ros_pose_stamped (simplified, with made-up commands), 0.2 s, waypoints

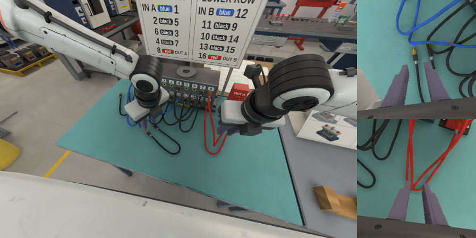R 390 -107 1016, 29 8 -95, 9 -99 -5, 25. L 406 182 975, 16 24 -96, 83 -55 0, 33. Base. Head 10 52. Camera 144 12 1366, 61 11 -79, 17 -98 0
right_pose: {position: {x: 0.3900, y: -0.1074, z: 1.0155}, orientation: {x: -0.988, y: -0.040, z: -0.148, w: 0.034}}
right_gripper: {position: 0.0248}
left_pose: {position: {x: 0.4058, y: 0.1820, z: 0.9746}, orientation: {x: -0.871, y: -0.468, z: -0.132, w: 0.070}}
left_gripper: {position: 0.0330}
base: {forward: 0.0000, left: 0.0000, turn_left: 0.000}
head: {pan: 0.176, tilt: 0.906}

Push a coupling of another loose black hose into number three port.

right_pose: {position: {x: 0.3718, y: -0.0963, z: 0.9964}, orientation: {x: -0.987, y: -0.055, z: -0.145, w: 0.032}}
left_pose: {position: {x: 0.4059, y: 0.1917, z: 0.9431}, orientation: {x: -0.866, y: -0.478, z: -0.129, w: 0.072}}
left_gripper: {position: 0.0350}
head: {pan: 0.175, tilt: 0.905}
